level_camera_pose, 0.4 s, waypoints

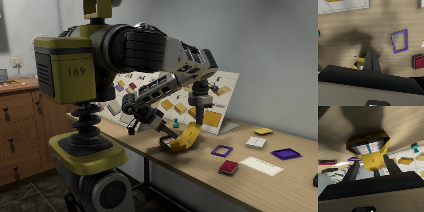R 41 391 1008, 70 64 31, -40 0 92, 70. L 163 370 1063, 0 100 0, 40 0 -92, 1. Base. Camera 461, 0 27 96, 100 1 0
R510598502570564531460500592070 L541592516500600500540500408001 B500500500

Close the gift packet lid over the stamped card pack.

R510600502571564530461500592064 L541592516500600500540500408005
